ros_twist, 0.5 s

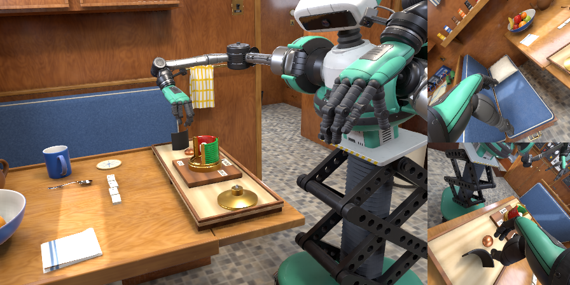R 496 -373 139, -1 1 -100, -39 92 1, 27, tips 15 26 124, 24 68 125, 6 68 125, -10 40 66, -22 39 60. L 410 400 301, 0 0 -100, -100 0 0, 96, tips 15 12 123, 21 -106 124, 4 -106 125, -13 -107 122, -28 -104 102. Base. Camera 807 832 471, -31 -89 -32, -94 35 -5

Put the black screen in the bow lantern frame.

right_twist: {linear: {x: 0.001, y: -0.026, z: -0.016}, angular: {x: 0.00, y: 0.00, z: 0.00}}
right_gripper: {position: 0.027}
right_thumb: {thumb_x: 0.000, thumb_y: 0.000, thumb_z: 0.000}
right_index: {index_x: 0.000, index_y: 0.000, index_z: 0.000}
right_middle: {middle_x: 0.000, middle_y: 0.000, middle_z: 0.000}
right_ring: {ring_x: 0.000, ring_y: 0.000, ring_z: 0.000}
right_little: {little_x: 0.000, little_y: 0.000, little_z: 0.000}
left_twist: {linear: {x: 0.000, y: 0.000, z: 0.000}, angular: {x: 0.00, y: 0.00, z: 0.00}}
left_gripper: {position: 0.096}
left_thumb: {thumb_x: 0.000, thumb_y: 0.000, thumb_z: 0.000}
left_index: {index_x: 0.000, index_y: 0.000, index_z: 0.000}
left_middle: {middle_x: 0.000, middle_y: 0.000, middle_z: 0.000}
left_ring: {ring_x: 0.000, ring_y: 0.000, ring_z: 0.000}
left_little: {little_x: 0.000, little_y: 0.000, little_z: 0.000}
cmd_vel: {linear: {x: 0.000, y: 0.000}, angular: {z: 0.000}}
